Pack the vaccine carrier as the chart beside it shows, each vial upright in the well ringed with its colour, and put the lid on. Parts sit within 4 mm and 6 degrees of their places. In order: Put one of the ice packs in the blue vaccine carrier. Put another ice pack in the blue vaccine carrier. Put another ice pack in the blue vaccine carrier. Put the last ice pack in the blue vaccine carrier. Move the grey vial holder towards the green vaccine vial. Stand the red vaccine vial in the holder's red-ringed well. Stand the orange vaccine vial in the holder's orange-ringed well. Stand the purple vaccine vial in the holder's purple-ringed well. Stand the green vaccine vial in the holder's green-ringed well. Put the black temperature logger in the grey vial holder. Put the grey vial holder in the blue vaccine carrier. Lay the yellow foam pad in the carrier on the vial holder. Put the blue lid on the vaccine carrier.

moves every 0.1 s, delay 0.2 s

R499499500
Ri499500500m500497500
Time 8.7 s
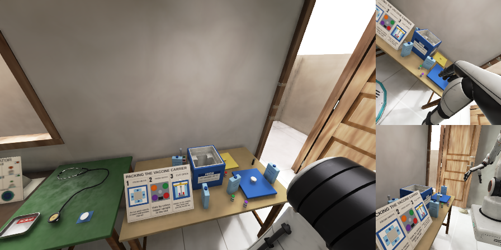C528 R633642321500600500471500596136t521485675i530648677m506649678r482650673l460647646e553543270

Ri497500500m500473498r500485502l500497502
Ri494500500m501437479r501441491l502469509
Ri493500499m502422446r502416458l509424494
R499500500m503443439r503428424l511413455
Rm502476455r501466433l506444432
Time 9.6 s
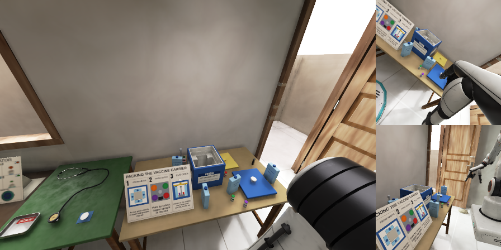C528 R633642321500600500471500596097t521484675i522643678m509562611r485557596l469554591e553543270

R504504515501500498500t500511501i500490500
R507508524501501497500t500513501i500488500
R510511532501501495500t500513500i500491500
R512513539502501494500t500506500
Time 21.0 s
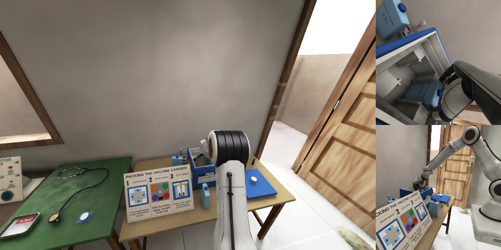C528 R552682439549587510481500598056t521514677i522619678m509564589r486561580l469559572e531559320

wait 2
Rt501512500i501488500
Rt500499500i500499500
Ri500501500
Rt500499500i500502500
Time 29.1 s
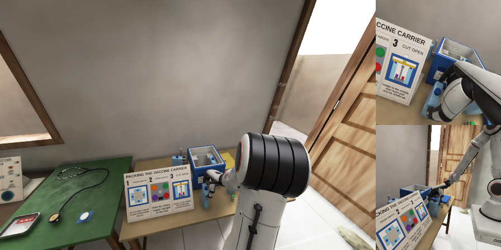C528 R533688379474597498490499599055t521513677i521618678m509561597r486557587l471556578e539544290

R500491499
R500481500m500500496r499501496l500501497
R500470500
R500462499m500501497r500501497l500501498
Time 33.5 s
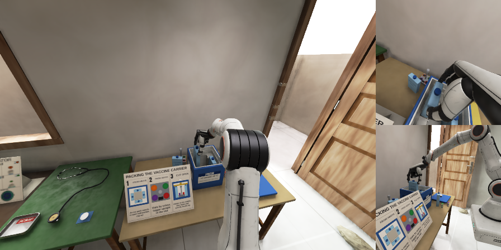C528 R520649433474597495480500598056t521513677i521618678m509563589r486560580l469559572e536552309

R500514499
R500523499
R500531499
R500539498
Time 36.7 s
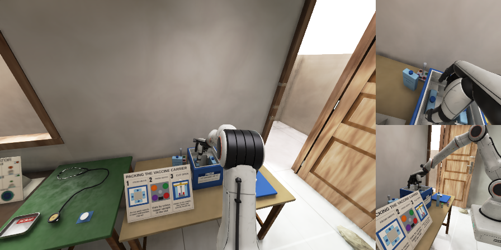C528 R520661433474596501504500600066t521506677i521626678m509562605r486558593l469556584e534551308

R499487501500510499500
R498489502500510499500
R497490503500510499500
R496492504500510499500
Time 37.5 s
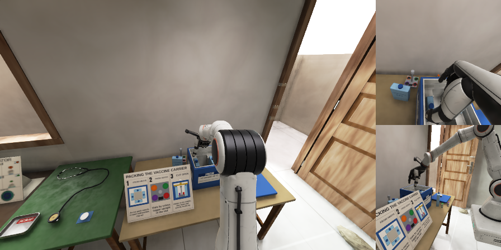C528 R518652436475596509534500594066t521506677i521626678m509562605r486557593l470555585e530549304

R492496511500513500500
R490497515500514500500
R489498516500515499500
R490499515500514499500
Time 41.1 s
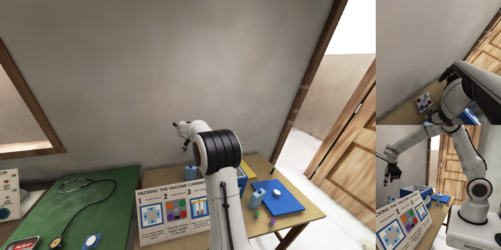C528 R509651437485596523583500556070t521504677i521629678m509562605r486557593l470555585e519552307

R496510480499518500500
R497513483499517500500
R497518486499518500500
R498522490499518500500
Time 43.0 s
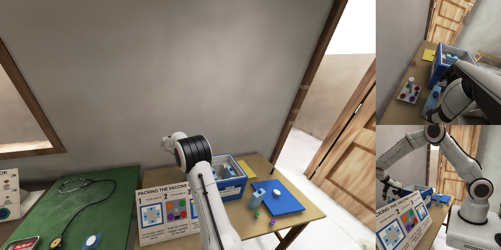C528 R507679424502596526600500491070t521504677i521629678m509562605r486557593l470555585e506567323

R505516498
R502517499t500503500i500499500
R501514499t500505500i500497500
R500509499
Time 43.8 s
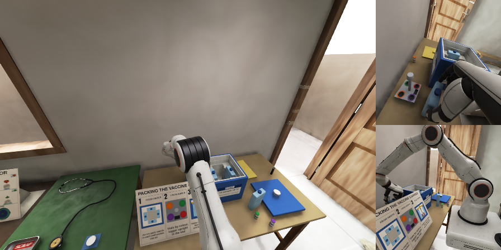C528 R509688424502596526600500491062t521510677i521625678m509562605r486557593l470555585e506569325

Rt500504500i501496500
Rt500499500i500496500
Rt500503500
Rt500512500i500489500m500500497r500501497l500501497
Rt501522499i502481499m500499495r500500496l501500496
Rt501524498i502478498r500500496l501501496
Rt501525498i502477498m500500495r500500496l501501496
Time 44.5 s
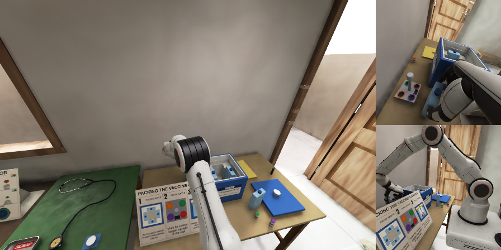C528 R509688424502596526600500491055t522514677i521619678m509561602r486557590l470556582e506569325

Rm500500495r500500496l501501496
Rr500501496
Rm500500496r500501496l500501497
R501494499m500500496r499501496l500501497
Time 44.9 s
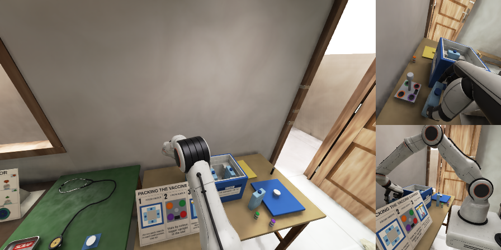C528 R509688424502596526600500491055t521514677i521619678m509561596r486557586l470557577e506569325

R501484499
R500472500m500501496r499501497l500501497
R500461499
R500454499
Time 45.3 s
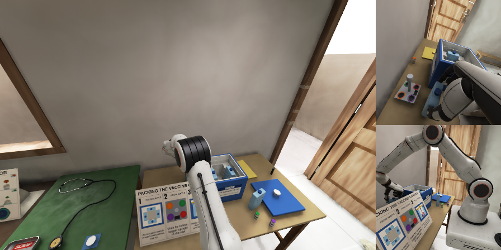C528 R509682424502596526600500491055t521514677i521619678m509562592r486558582l470558574e507567323

R501449499m500502498r500502498l500501499
R501448500
R501447500
R500447500
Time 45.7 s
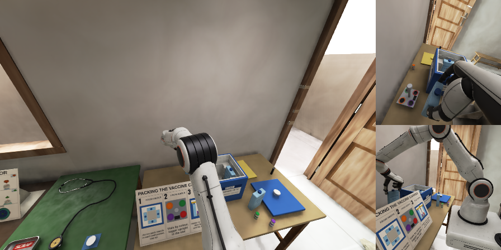C528 R509658424502596527600500491056t521514677i521619678m509564589r486560580l469560572e510560316

R500447499
R502448499
R506448499
R514451500500499500500
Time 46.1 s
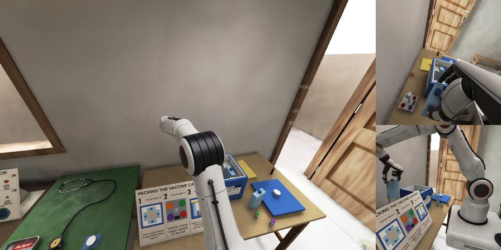C528 R509636423502596526600500491056t521514677i521619678m509564589r486560580l469560572e512555311

R525455500500497500500
R536465500500496500500
R544476501500495500500
R549487500500495500500
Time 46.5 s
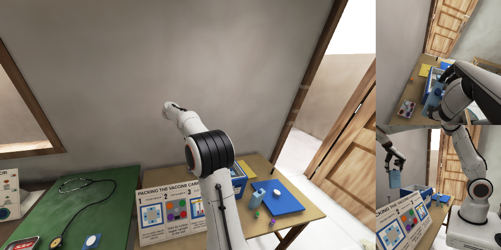C528 R521619424500597526600501496056t521514677i521619678m509564589r486560580l469560572e517551305

R552494500501495500500t503524498r499501499
R552498500501495500500
R552501499501495499500
R550507499501494499500
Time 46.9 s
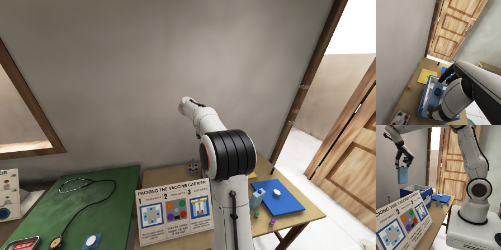C528 R541617424497597526600502504056t522514677i521619678m509564589r485561579l469560572e525547300

R547516499501493499500
R536527500501494499500
R519540499501495499500
R506544499501496499500
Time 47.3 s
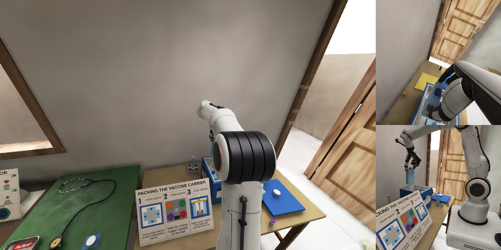C528 R561627425495596526599501515056t522514677i521619678m509564589r485561579l469560572e530546297

R500539499501497499500
R499530498
R499521498
R499512498500500500500
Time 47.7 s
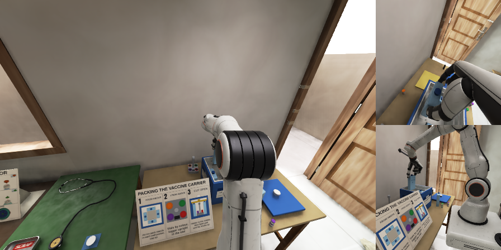C528 R562642425495596526598500519056t522514677i521619678m509564589r485561579l469560572e531547299

hold
hold
hold
R500498499
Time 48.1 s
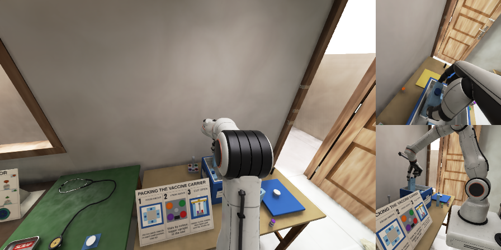C528 R562645425495596526598500519056t522514677i521619678m509564589r485561579l469560572e531547300

hold
hold
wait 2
R500501498500499500500
R499504497
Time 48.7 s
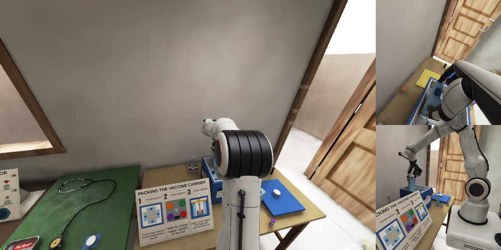C528 R562645425495596526598500519056t522514677i521619678m509564589r485561579l469560572e531548300

R499505496501499500500
R500504497
R500505499
R500507499
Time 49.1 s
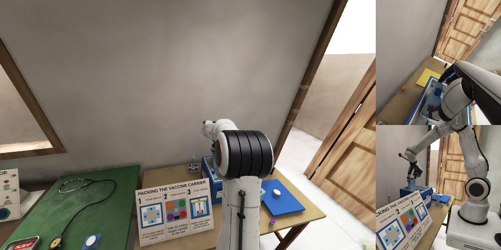C528 R561648424495596526598500520056t522514677i521619678m509564589r485561579l469560572e531547300

R500511499
R500514498
R500522499
R500530499
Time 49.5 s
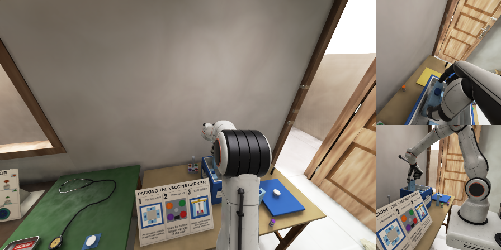C528 R561655424495596526598500520056t522514677i521619678m509564589r485561579l469560572e531548303

R500539499
R500543499
R500538499t501524498r500501500
R500530499
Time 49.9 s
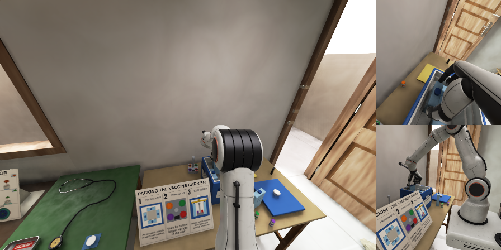C528 R561670425495596526598500520056t522514677i521619678m509564589r485561579l469560572e532553310

R500519498
R500511498
R500504499
hold
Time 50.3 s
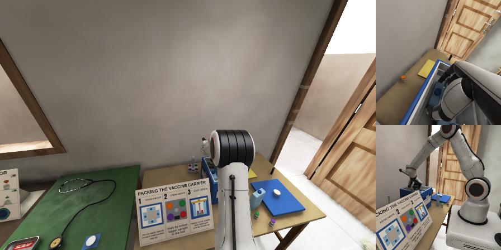C528 R561681424495596526598500520056t522514677i521619678m509564589r485561579l469560572e532556315

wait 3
Rt500518499i501483499
Rt500506500i500494500
Rt500499500i500501500
Ri500501500
Rt500498500i500502500
Rt500498500i500502500
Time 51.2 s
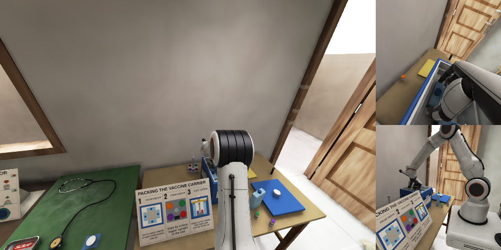C528 R561681425495596526598500520059t521512677i521621678m509564589r485561579l469560572e532556315

Rt500494500i500505500m500499503r500499502l500499502
Rt500495500m500499508r500500505l500500504
Rt500497500i500503500m500499508r500499506l500498505
Rm500500509r501495506l502497508
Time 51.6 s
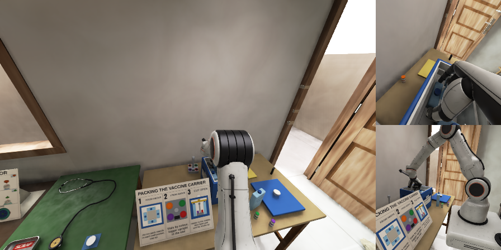C528 R561681425495596526598500520064t521508677i521625678m509564590r486561581l468559573e532556315

R500497499t500497500i500503500m500499508r500496506l501498505
R500489499m500499507r500500505l500500504
R500478499r500501505l500500502
R500467498m500500502r500500503l501500502
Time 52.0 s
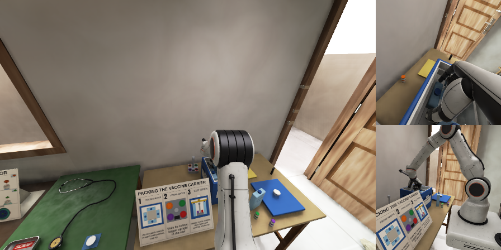C528 R561680425495596526598500520068t521505677i521628678m509562602r486556589l469557581e532555315

R502460497499500500500r500500503
R507455492498499500500m500500501r500500502l501499501
R514455486496498500500l500499501
R523462477494498499500
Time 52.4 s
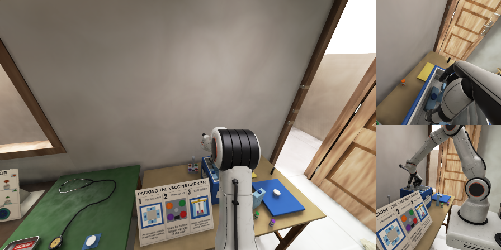C528 R563663423495597525598500521070t521504677i521629678m509562605r486558593l470557583e532550306

R531472471493497499500
R535486466492496498500l501500501
R537494464492496498500
R537499464492496498500
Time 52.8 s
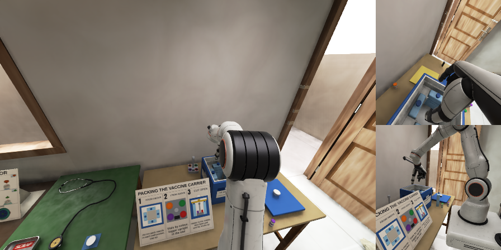C528 R575651411496599516597500525070t521504677i521629678m509562605r486557594l469556584e535545294

R537500464491496497500
R537501462491496496500
R537501463492496496500
R537502463492497496500
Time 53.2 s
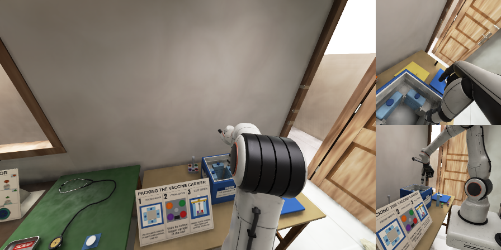C528 R589651397498600505595501531070t521504677i521629678m509562605r486557594l470556585e537543287

R536504464491497496500
R534511466490496496500
R531519469490495495500
R521533479491495495500
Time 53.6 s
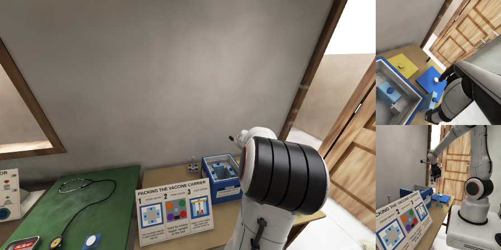C528 R605653380503600492593500537070t521504677i521629678m509562605r486557594l470556585e539542283

R510544491492496495500
R502545498493497496500
R498538500496498497500
R498527500
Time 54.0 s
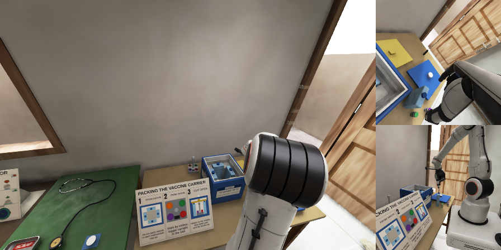C528 R614668372509597480590501543070t521504677i521629678m509562606r486557594l470556585e544545292

R499518500
R499508500
hold
hold
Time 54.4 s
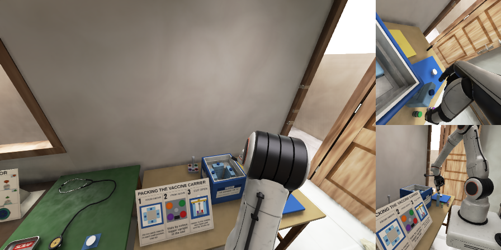C528 R614679372511597477590500544070t521504677i521629678m509562606r486557594l470556585e546547297

hold
hold
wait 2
R503505501
R507511502
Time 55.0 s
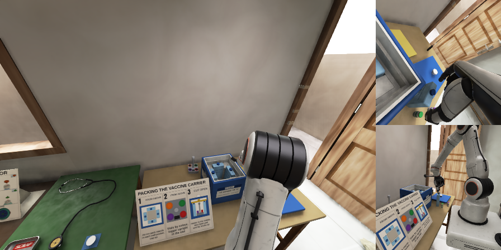C528 R614679372511597478590500544070t521504677i521629678m509562606r486557594l470556585e546547297

R505516501
R502518500t500501500i500498500
R500515500t500503500i500496500
R499510500
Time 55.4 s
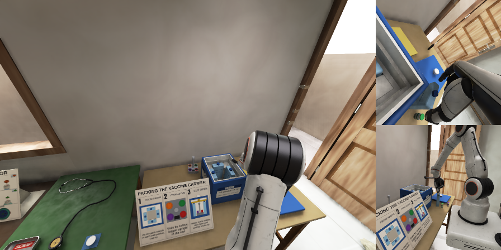C528 R616686373511597477590500544069t521504677i521628678m509562606r486557594l470556585e549550301

R499504499t500503500i500496500
Rt500503500i500496500
Ri500496500
Rt500503500i500496500
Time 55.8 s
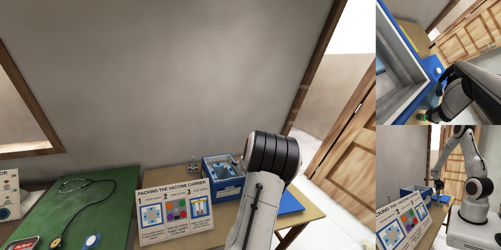C528 R616688373511597478590500544064t521507677i521623678m509562606r486557594l470556585e549551303

Rt500503500i500496500
Ri500496500
Rt500503500i500501500
Rt500503500
Rt500499500i500499500
Rt500507500i501490500m500500498r500500498l500500498
Rt500516499i501482499m500499495r500500496l500500496
Rt501523498i502476498r500500496l501500496
R499498500i502478498m500500495r500500496l501501496
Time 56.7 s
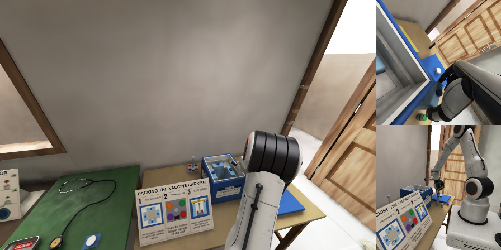C528 R616688373511597478590500544057t521512677i521618678m509562603r486557592l470556583e549551303

R499489500t501524498i502476498m500500495r500500496l501501496
R500477500r500500496
R500464499m500500496r500501496l500501497
R500455499i501476497m500500496r499501496l500501497
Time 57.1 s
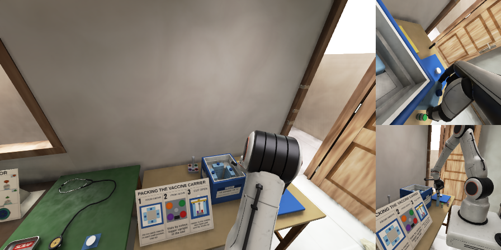C528 R615686373511597478590500544055t522513677i522618678m509562598r486557588l470557578e548549301

R500448500
R500445500499500500500m500500496r499501496l500501497
R500443499
R499442499m500501497r500501497l500501498
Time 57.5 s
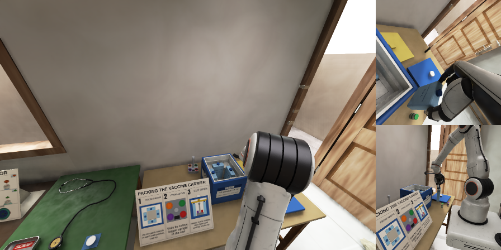C528 R616663373512597478590499544055t522513677i521618678m509562593r486558583l469558575e543544290

R499442500m500502498r500502498
R499443501
R494445502499501501500
R487446505499502500500
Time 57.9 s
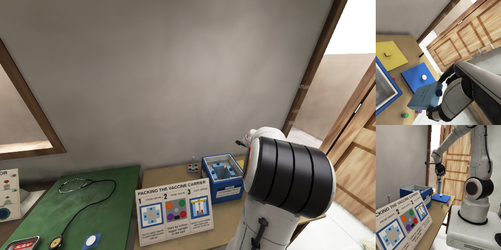C528 R615642373512597478590499544056t522513677i521618678m509563590r486559580l469559573e538541280

R475454510500504500500
R465464515500506500500
R456477518499507500500
R452488520499508501500
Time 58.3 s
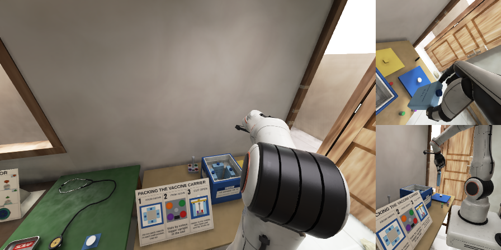C528 R607622376510597478592499540056t522513677i521618678m509564589r486560580l469559573e535541277

R449497521499508501500
R450502520499508501500
R452512519499508501500
R456522518499507501500
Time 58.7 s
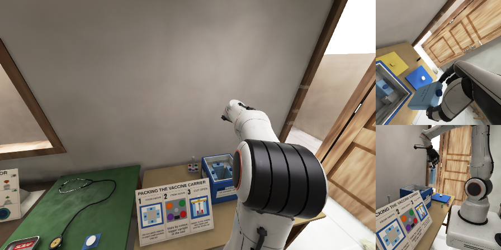C528 R587617384508597477596499529056t522513677i521618678m509564589r486560580l469559573e534542285

R466535514499505501500
R478543509500504501500
R488543504
R496535500
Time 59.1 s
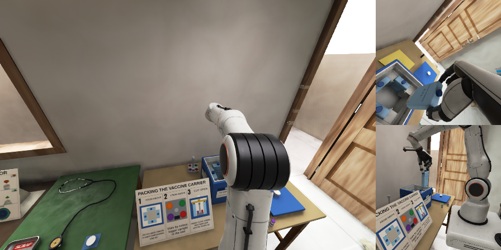C528 R570629391506597475598499520056t522513677i521618678m509564589r486560580l469559573e531545296

R499526499
R500517499
R501508499
hold
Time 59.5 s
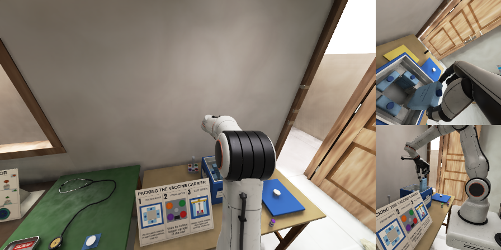C528 R568644392505597475598500519056t522513677i521618678m509564589r486560580l469559573e531547299

hold
hold
hold
hold
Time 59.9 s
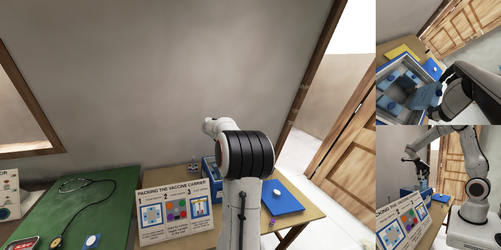C528 R568646392505597475598500519056t522513677i521618678m509564589r486560580l469559573e531547299

hold
hold
R500501500
R500505500500499501500
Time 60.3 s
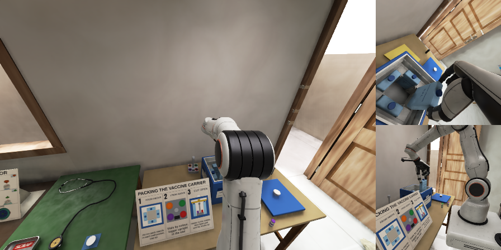C528 R568646392505597475598500519056t522513677i521618678m509564589r486560580l469559573e531547299

R500507500t499524498r500501499l500500499
R501506499
R500506499
R500507498
